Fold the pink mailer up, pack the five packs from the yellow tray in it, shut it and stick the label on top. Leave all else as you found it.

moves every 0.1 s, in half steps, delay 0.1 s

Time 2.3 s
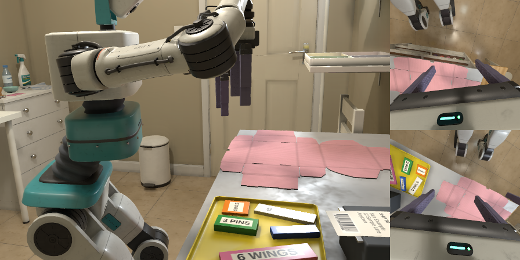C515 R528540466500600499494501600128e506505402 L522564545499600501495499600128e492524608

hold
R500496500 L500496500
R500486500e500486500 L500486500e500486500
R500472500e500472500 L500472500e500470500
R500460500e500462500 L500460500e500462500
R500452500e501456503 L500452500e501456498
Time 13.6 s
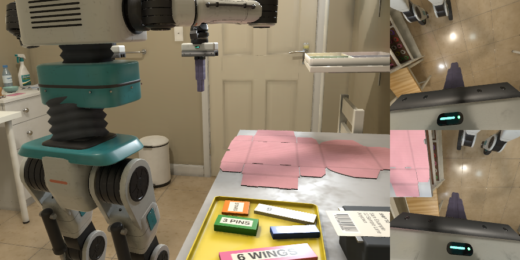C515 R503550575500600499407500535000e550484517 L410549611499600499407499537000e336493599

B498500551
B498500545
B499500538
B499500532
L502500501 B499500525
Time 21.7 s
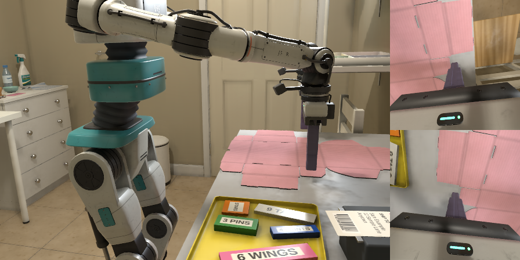C515 R571585452499600499525501597000e501501433 L597586551499600501525499597000e537506593

R500522496 L500528496
R501522503 L498516490e500500491
R501524503 L495506481
R503518508 L493504471
R505508513 L491504470
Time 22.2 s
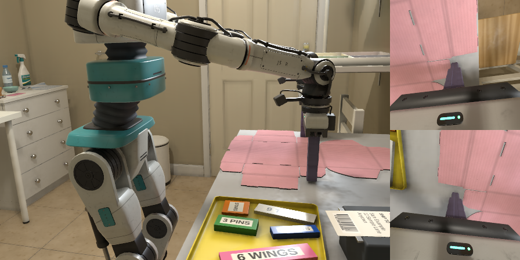C515 R571591451499600499525501597000e501504436 L596591548499600502525499597000e537507589

R505502513 L494502480
R505500513503498499500 L498500490
R503494508 L500494496
R501488507503500499500 L500488496
R502478510 L499478493
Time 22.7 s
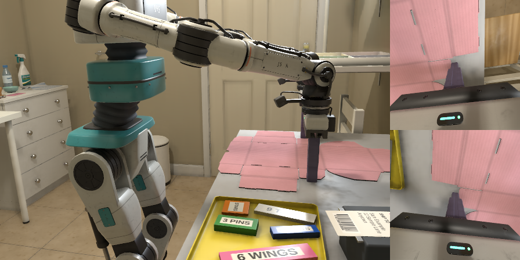C515 R572591452499600499524502597000e501504436 L596590545499600502525498597000e537507588

R503470512 L498472490
R504466515e504478495 L497468486
R505466519 L495464481
R508468527 L492466473
R509472534504500500500 L491472466496500500500
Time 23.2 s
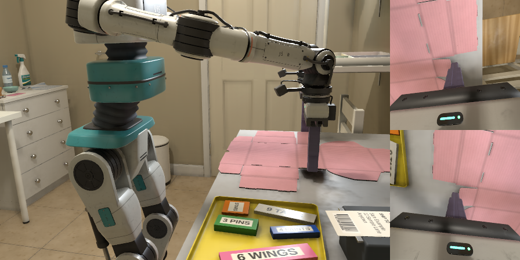C515 R572584453499600498525502597000e502500435 L595583544499600502525498597000e538504589

R510480543514498497500 L490482458486500503500
R513490549525498493500 L488490451475500507500
R513502556534498491500 L486502446467502510500
R511502546536500492500 L489502454463500510500
R511498544537500490500 L488498458463500510500
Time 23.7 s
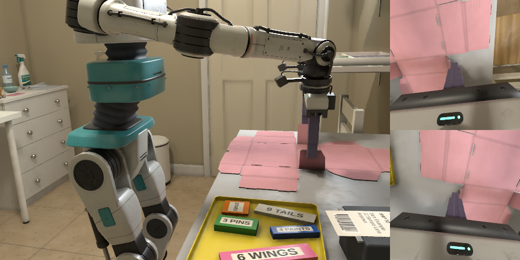C515 R575579464504598517524483595000e500501432 L592579532494599484525517595000e537505592

R512502547534500491500 L489500456464500508500
R513512545529500493500 L489510454471500507500
R513520545520500494500 L490520457481500505500
R510528542511500496500 L492530459490500502500e494510478
R509534534 L493536466
